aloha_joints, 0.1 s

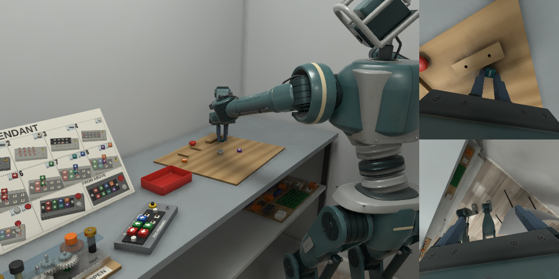R joints 74 52 -55 125 95 -114 71, 358 -212 205, 0 0 -100, 0 -100 0, 110. L joints 65 39 -60 57 -113 90 21, 580 362 26, 1 0 -100, 14 -99 0, 20. Torso joints 380. Base. Camera -919 695 549, 93 -17 -33, -18 -98 0
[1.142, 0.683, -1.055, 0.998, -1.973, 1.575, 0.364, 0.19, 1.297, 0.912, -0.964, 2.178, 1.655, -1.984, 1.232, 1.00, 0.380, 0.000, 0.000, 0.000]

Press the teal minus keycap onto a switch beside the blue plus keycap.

[1.141, 0.683, -1.055, 0.997, -1.973, 1.575, 0.364, 0.00, 1.297, 0.912, -0.964, 2.177, 1.655, -1.984, 1.232, 1.00, 0.380, 0.000, 0.000, 0.000]
